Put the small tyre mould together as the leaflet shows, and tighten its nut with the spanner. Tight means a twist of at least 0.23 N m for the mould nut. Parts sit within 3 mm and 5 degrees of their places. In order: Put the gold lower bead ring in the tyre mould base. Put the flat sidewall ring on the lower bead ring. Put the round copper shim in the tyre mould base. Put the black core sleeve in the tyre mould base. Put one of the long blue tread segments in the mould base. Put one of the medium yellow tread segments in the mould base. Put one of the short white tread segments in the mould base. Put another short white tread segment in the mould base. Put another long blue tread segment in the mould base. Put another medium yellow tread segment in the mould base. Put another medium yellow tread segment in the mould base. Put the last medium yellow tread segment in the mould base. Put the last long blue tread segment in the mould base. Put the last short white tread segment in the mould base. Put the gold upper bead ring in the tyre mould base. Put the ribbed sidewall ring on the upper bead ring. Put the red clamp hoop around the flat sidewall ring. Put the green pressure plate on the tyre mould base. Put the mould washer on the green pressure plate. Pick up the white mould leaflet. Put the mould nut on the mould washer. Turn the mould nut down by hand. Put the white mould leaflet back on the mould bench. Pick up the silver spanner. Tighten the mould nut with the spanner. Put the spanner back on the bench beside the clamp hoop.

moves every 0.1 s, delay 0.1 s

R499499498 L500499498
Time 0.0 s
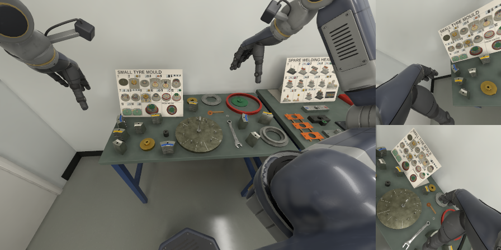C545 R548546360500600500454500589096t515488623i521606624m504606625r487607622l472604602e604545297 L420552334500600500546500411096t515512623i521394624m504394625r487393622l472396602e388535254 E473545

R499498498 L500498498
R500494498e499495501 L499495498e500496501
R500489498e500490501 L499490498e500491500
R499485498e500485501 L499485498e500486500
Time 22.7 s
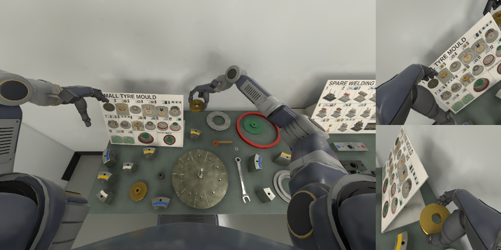C556 R511624365473593474429500571071t514503625i524589626m506590625r490543556l478542550e589586297 L413593328500600500483500402096t515512623i521394624m504394625r487393622l472396602e379587247 E500556

R503498441500500500500e525513469
R503498438e523513467
R502497438e520512466
R502498438e517511465
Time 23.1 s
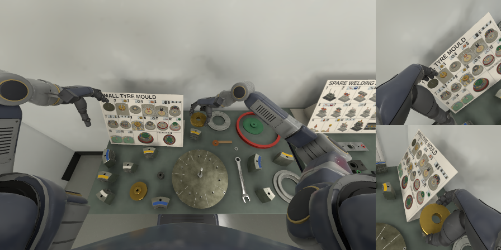C556 R512624340473593474430499571071t515503625i524589626m506590625r490543556l478542550e600592283 L413592328500600500483500402096t515512623i521394624m504394625r487393622l472396602e378587247 E500556

R502498439t505537495i498480499e514511464
R502498439499499500500e512510463
R503498438e511508460
R503499440499499499500e510505460
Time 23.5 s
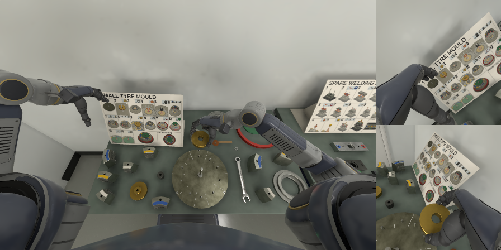C556 R512624314473593474430500571071t516503625i523589626m506590625r490543556l478542550e607597266 L413592329500600500483500402096t515512623i521394624m504394625r487393622l472396602e378587247 E500556

R502499444e508503462
R502507458e506501466
R501519477e504501474
R500531491t501537495e500502482
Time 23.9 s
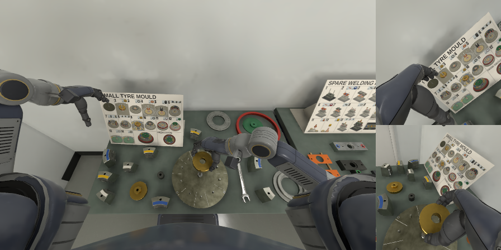C556 R513627290474593474430500571071t517503625i523589626m506590625r490543556l478542550e611599245 L413592329500600500483500402096t515512623i521394624m504394625r487393622l472396602e378587248 E500556

R500540497e499502485
R501543499e498503488
R501542499e498503492
R501539499
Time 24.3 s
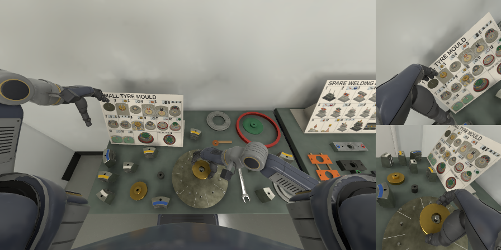C556 R513645288474593473429501571071t515503625i523589626m506590625r490543556l478542550e610601240 L413593329500600500483500402096t515512623i521394624m504394625r487393622l472396602e379587248 E500556

R501535498
R501522499
R500507499
hold
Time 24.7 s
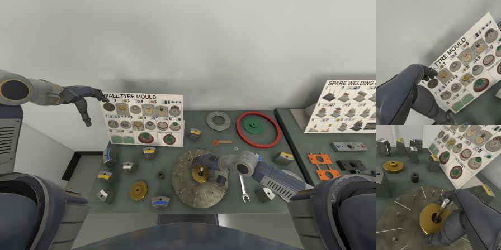C556 R514659288474593473429501571071t515503625i523589626m506590625r490543556l478542550e609602239 L413593329500600500483500402096t515512623i521394624m504394625r487393622l472396602e379587248 E500556

R501497499
hold
R501499500
R500501501501500500500
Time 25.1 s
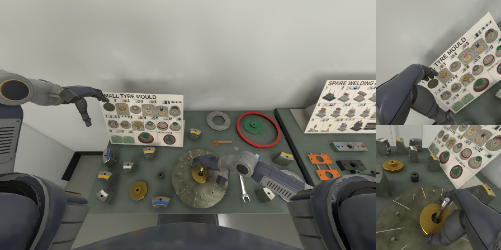C556 R513659288474593473429501571071t515503625i523589626m506590625r490543556l478542550e609602240 L413593329500600500483500402096t515512623i521394624m504394625r487393622l472396602e379587248 E500556

R500502501
R501502499
R501503499
R501505499
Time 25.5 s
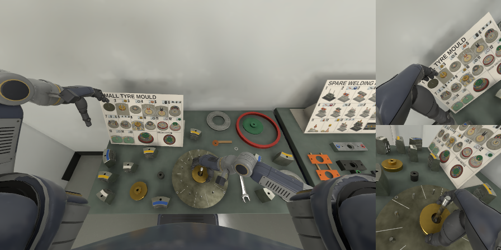C556 R513661289475593474429501570071t515503625i523589626m506590625r490543556l478542550e609602240 L413593329500600500483500402096t515512623i521394624m504394625r487393622l472396602e379587248 E500556

R500504499
R500504500
R500503499
hold
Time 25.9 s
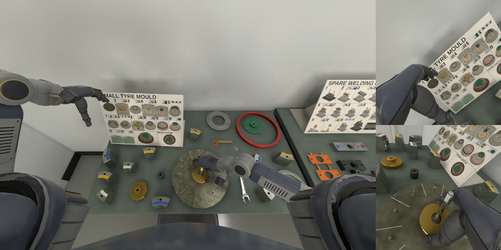C556 R513664289474593474429500571071t515503625i523589626m506590625r490543556l478542550e608603240 L413593329500600500483500402096t515512623i521394624m504394625r487393622l472396602e378587248 E500556

hold
R501500499t501524499i499487500m501489499
Rt500506500i500497500m500497500
R501501499t500499500i500501500m500501500
Rt500498500i500502500m500502500
Rt500497500i500503500m500503500
R501500499t500496500i500505500m500505500r500500501l500500501
Rt500491500i500508501m500512500r500500503l500498504
